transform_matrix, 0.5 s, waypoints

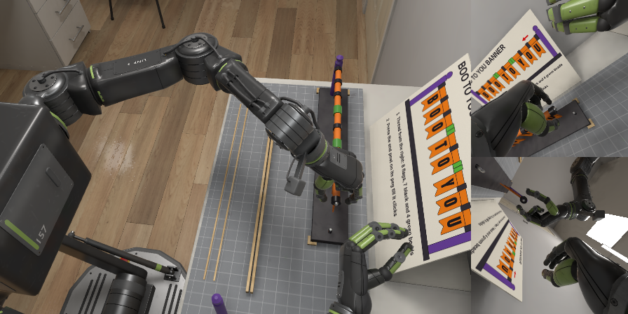R 734 7 238, 83 55 12, -56 79 27, 6, tips 15 36 124, 21 58 125, 4 58 125, -13 58 122, -28 60 109. L 645 137 134, 0 0 -100, -100 -1 0, 21, tips 15 -22 125, 15 -72 126, 7 -45 68, -10 -41 60, -21 -39 55. Base. Camera 561 -283 844, -16 57 -81, 98 17 -7
right matrix: -0.056 -0.557 0.828 0.734 0.285 0.786 0.548 0.007 -0.957 0.267 0.115 0.238; gripper: 0.006; thumb: 0.015 0.036 0.124; index: 0.021 0.058 0.125; middle: 0.004 0.058 0.125; ring: -0.013 0.058 0.122; little: -0.028 0.060 0.109
left matrix: 0.007 -1.000 0.001 0.645 -1.000 -0.007 0.000 0.137 0.000 -0.001 -1.000 0.134; gripper: 0.021; thumb: 0.015 -0.022 0.125; index: 0.015 -0.072 0.126; middle: 0.007 -0.045 0.068; ring: -0.010 -0.041 0.060; little: -0.021 -0.039 0.055
base: 0.000 0.000 0.000

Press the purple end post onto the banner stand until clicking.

right matrix: -0.056 -0.557 0.828 0.734 0.285 0.786 0.548 0.007 -0.957 0.266 0.115 0.238; gripper: 0.007; index: 0.021 0.057 0.126; little: -0.027 0.060 0.109
left matrix: 0.007 -1.000 0.001 0.645 -1.000 -0.007 -0.001 0.137 0.001 -0.001 -1.000 0.141; gripper: 0.022; thumb: 0.015 -0.021 0.125; middle: 0.006 -0.045 0.073; ring: -0.010 -0.042 0.065; little: -0.022 -0.039 0.058
